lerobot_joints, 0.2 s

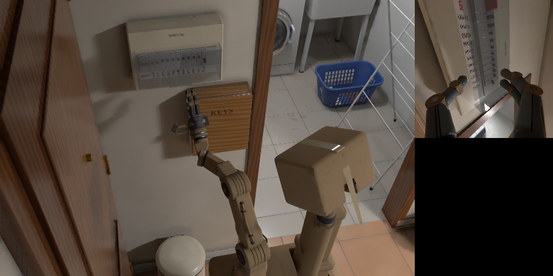R joints 73 25 93 30 -81 14, 179 -482 1380, 12 -76 64, -8 64 76, 50, tips 0 -33 122, 10 32 123, -10 32 123. Torso joints 471. Camera 346 728 2377, -13 -70 -70, -98 19 0
{"j1.pos": 73.2, "j2.pos": 25.0, "j3.pos": 92.8, "j4.pos": 29.6, "j5.pos": -80.9, "j6.pos": 14.4, "grip.pos": 48, "thumb_x.pos": 0.0, "thumb_y.pos": -32.8, "thumb_z.pos": 122.0, "index_x.pos": 9.7, "index_y.pos": 32.1, "index_z.pos": 122.8, "middle_x.pos": -9.7, "middle_y.pos": 32.0, "middle_z.pos": 122.8, "t1.pos": 471.5}

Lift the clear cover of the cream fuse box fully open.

{"j1.pos": 73.5, "j2.pos": 26.7, "j3.pos": 91.1, "j4.pos": 30.4, "j5.pos": -82.9, "j6.pos": 15.7, "grip.pos": 48, "thumb_x.pos": 0.0, "thumb_y.pos": -33.1, "thumb_z.pos": 122.0, "index_x.pos": 9.7, "index_y.pos": 32.3, "index_z.pos": 122.8, "middle_x.pos": -9.7, "middle_y.pos": 32.3, "middle_z.pos": 122.8, "t1.pos": 471.5}
